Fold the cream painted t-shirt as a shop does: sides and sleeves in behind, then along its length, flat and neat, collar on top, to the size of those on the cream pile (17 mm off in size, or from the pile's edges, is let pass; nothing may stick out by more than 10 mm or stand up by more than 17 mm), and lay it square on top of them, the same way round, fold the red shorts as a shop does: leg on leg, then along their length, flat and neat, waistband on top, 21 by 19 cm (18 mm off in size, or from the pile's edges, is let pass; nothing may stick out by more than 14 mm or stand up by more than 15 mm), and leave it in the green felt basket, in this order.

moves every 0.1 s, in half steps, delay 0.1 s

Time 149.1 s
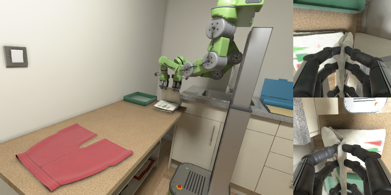C516 R572574578508599514454516412001t518489645i518506642m482509644r482491645e642528562 L546574591516594530543466583001t519510644i518493643m482491644r482509644e577521506

R486528469495500503500 L486526469
R486528469495500503500 L486530469
R486528469 L486530471
R486528471496500505500 L486530469498500501500
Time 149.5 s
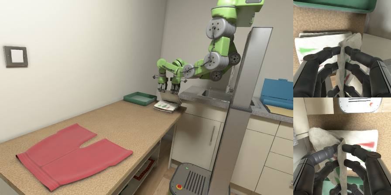C516 R569580573506599511455513412001t518489645i518506642m482509644r482491645e641531562 L544579586516594530543466584001t519510644i518493643m482491644r482509644e577523503

R486528471 L488528470
R488528470495502503500 L486528471
R488526470495502503500 L486528471
R486526471495500503500 L486528471498502501500
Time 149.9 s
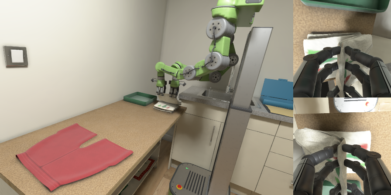C516 R566587566505600508454509412001t518489645i518506642m482509644r482491645e639534562 L540587579516594529543467584002t519510644i518493643m482491644r482509644e577526500

R486526471 L486526471
R486528471497500504500 L486526471499500503500
R487528473496500505500 L486528471
R488528474495500503500 L487528473498500501500
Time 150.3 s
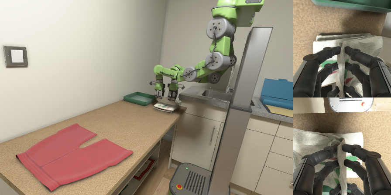C516 R562593560503600506454507412001t518489645i518506642m482509644r482491645e637536561 L537592573515595528543468584002t519510644i518493643m482491644r482509644e578528497

R489526476 L489526476
R490524478496500502500 L490524478498500501500
R491520480 L491520480
R495516482497500504500 L493516483499500503500
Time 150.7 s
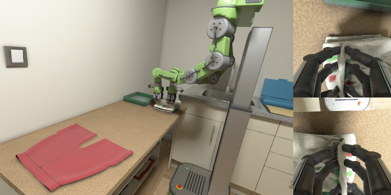C516 R560598555502600503454504411001t518489645i518506642m482510644r482491645e635538561 L534598569515595527543469585002t519510644i518493643m482491644r482509644e577531495

R495512487 L495514487
R497510490 L498512488498500501500
R498508492498500501500 L498506492
Rm500472484 L500504496
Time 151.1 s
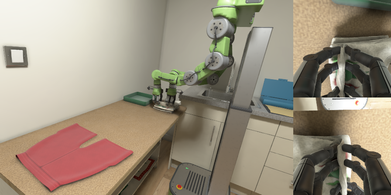C516 R559601553501600503454503411001t518489645i518506643m482510644r482491645e634538561 L533601566514595527543470585002t519510644i518493643m482491644r482509644e577532495

R501502497
R501502497 L501502497
hold
hold
hold
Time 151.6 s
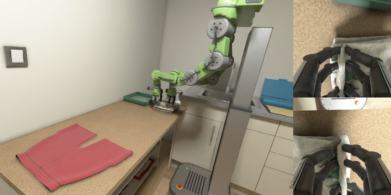C516 R558601553500600502454502411001t518489645i518506643m482510644r482491645e634538561 L533601566514595526543470585002t519510644i518493643m482491644r482509644e577532495

Re500498500 Le500514500
hold
hold
hold
